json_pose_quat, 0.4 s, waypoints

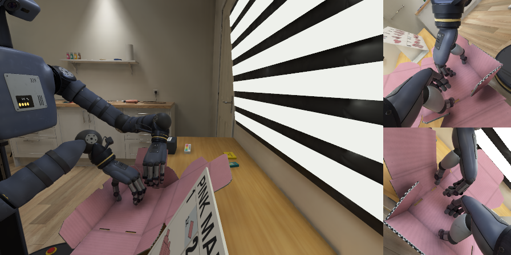R 454 -74 17, -1 -3 -100, 100 4 -1, 42, tips 14 17 124, 20 72 124, 4 76 125, -12 77 122, -27 79 109. L 519 -10 45, 0 4 -100, 12 99 4, 24, tips 15 -27 124, 21 -66 125, 4 -66 125, -13 -67 122, -28 -70 109. Base. Camera 653 -605 376, 1 98 -22, 100 -1 2
{"right": {"position": [0.454, -0.074, 0.017], "rotation": [0.007, 0.692, 0.722, -0.012], "gripper": 0.042, "thumb": [0.014, 0.017, 0.124], "index": [0.020, 0.072, 0.124], "middle": [0.004, 0.076, 0.125], "ring": [-0.012, 0.077, 0.122], "little": [-0.027, 0.079, 0.109]}, "left": {"position": [0.519, -0.010, 0.045], "rotation": [0.001, 0.061, 0.998, 0.020], "gripper": 0.024, "thumb": [0.015, -0.027, 0.124], "index": [0.021, -0.066, 0.125], "middle": [0.004, -0.066, 0.125], "ring": [-0.013, -0.067, 0.122], "little": [-0.028, -0.070, 0.109]}, "base": [0.000, 0.000, 0.000]}

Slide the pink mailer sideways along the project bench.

{"right": {"position": [0.452, -0.077, 0.002], "rotation": [0.002, 0.692, 0.722, -0.026], "gripper": 0.043, "thumb": [0.015, 0.018, 0.124], "index": [0.021, 0.076, 0.126], "middle": [0.004, 0.077, 0.125]}, "left": {"position": [0.521, -0.010, 0.031], "rotation": [0.000, 0.061, 0.998, 0.016], "little": [-0.028, -0.069, 0.109]}}
